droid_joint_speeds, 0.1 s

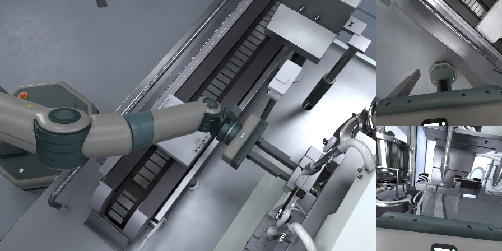R joints 102 33 -136 63 -164 67 -58, 923 -566 268, 71 -71 0, -71 -71 0, 20. L joints 105 13 -72 96 -72 109 -92, 522 -8 348, 0 0 -100, 0 -100 0, 128. Torso joints 700. Camera 646 -701 1053, 6 35 -93, 99 -15 1

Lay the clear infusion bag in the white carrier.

[-0.01, -0.03, 0.01, -0.05, 0.04, 0.01, -0.03, 0.84, 0.00, 0.00, 0.00, 0.00, 0.00, 0.00, 0.00, 0.00, 0.000]
